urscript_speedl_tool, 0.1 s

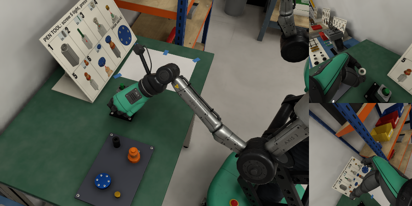R 167 393 874, -93 29 -22, -15 24 96, 96, tips 15 -12 123, 21 106 124, 4 106 125, -13 107 122, -28 104 102. L -122 689 556, -40 82 42, 72 0 69, 7, tips 16 -30 124, 16 -61 126, 7 -45 66, -10 -42 58, -22 -41 53. Base. Camera 841, 0 78 63, 100 0 0

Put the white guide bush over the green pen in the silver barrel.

speedl(in_tool([0.000, 0.000, 0.000, 0.00, 0.00, 0.00]), a=5) # right
rq_move(0) # right
set_thumb([0.000, 0.000, 0.000]) # right
set_index([0.000, 0.000, 0.000]) # right
set_middle([0.000, 0.000, 0.000]) # right
set_ring([0.000, 0.000, 0.000]) # right
set_little([0.000, 0.000, 0.000]) # right
speedl(in_tool([0.124, 0.163, 0.040, 0.01, 0.08, 0.00]), a=5) # left
rq_move(255) # left
set_thumb([0.000, 0.000, 0.000]) # left
set_index([0.000, 0.000, 0.000]) # left
set_middle([0.000, 0.000, 0.000]) # left
set_ring([0.002, 0.002, 0.012]) # left
set_little([0.000, 0.000, 0.000]) # left
set_base([0.000, 0.000, 0.00])
